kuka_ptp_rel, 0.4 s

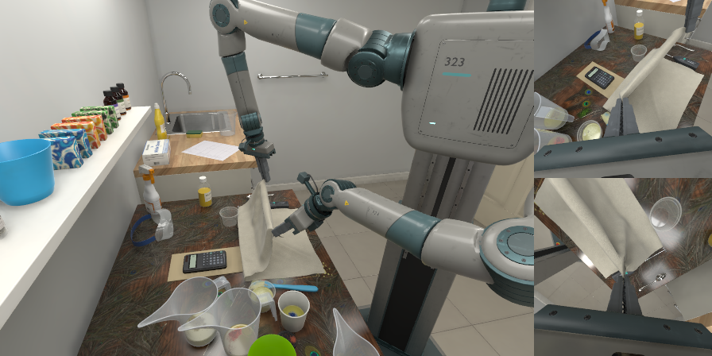R joints -26 112 -73 119 57 -1 43, 26 -607 976, -20 13 -97, -9 -99 -11, 3. L joints 57 -14 -107 94 37 -46 29, 289 -386 974, -3 -67 -74, -100 6 -1, 3. Torso joints 933. Camera 862 -37 1508, -73 -50 -46, -56 83 0

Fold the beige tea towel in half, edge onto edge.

R: PTP_REL {A1 19.50, A2 -8.03, A3 -17.08, A4 0.51, A5 -24.38, A6 -10.20, A7 19.74}
R: GRIP(0.0)
L: PTP_REL {A1 -1.68, A2 -0.91, A3 -3.98, A4 -0.58, A5 1.62, A6 -4.05, A7 -0.11}
L: GRIP(4.8)
